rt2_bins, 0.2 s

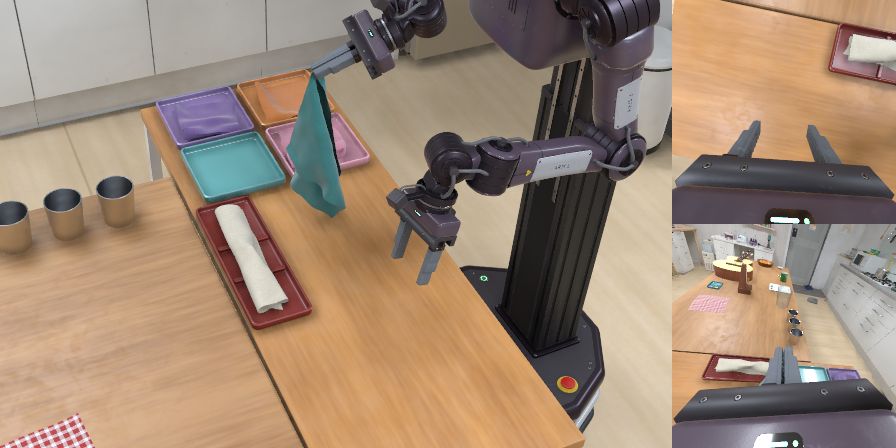R 441 -73 348, 90 -14 -41, -2 -96 29, 2. L 411 245 144, 27 7 -96, 10 -99 -4, 66. Base. Camera 1067 1300 1339, -33 -67 -67, -91 42 3

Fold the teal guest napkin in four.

0 128 128 128 128 128 129 255 128 128 128 128 128 128 102 128 128 128
